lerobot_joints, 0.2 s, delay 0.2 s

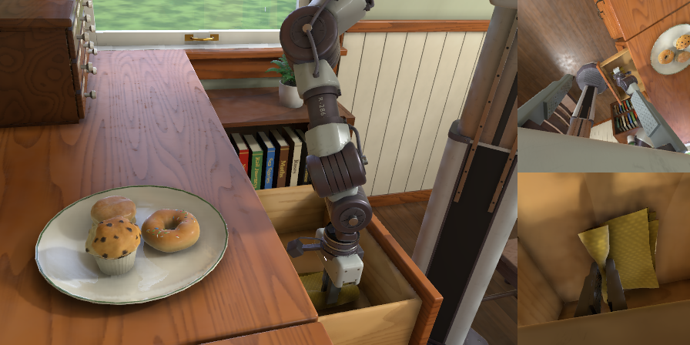R joints 43 26 -99 64 -44 -25 -14, 389 -204 704, -1 -1 -100, -71 -71 1, 10. L joints 133 -9 -116 68 -77 51 163, 513 -47 1353, 0 0 -100, 0 -100 0, 104. Torso joints 908. Camera 1045 -46 1369, -77 -39 -51, -48 87 6
{"right_j1.pos": 43.0, "right_j2.pos": 26.1, "right_j3.pos": -98.6, "right_j4.pos": 64.2, "right_j5.pos": -44.0, "right_j6.pos": -24.7, "right_j7.pos": -13.7, "right_grip.pos": 10, "left_j1.pos": 133.1, "left_j2.pos": -8.8, "left_j3.pos": -115.9, "left_j4.pos": 68.5, "left_j5.pos": -77.4, "left_j6.pos": 51.1, "left_j7.pos": 163.0, "left_grip.pos": 100, "t1.pos": 908.3}

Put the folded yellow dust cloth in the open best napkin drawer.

{"right_j1.pos": 42.8, "right_j2.pos": 26.4, "right_j3.pos": -98.7, "right_j4.pos": 64.5, "right_j5.pos": -42.8, "right_j6.pos": -24.4, "right_j7.pos": -14.4, "right_grip.pos": 5, "left_j1.pos": 133.1, "left_j2.pos": -8.8, "left_j3.pos": -115.9, "left_j4.pos": 68.5, "left_j5.pos": -77.4, "left_j6.pos": 51.1, "left_j7.pos": 162.9, "left_grip.pos": 100, "t1.pos": 908.3}
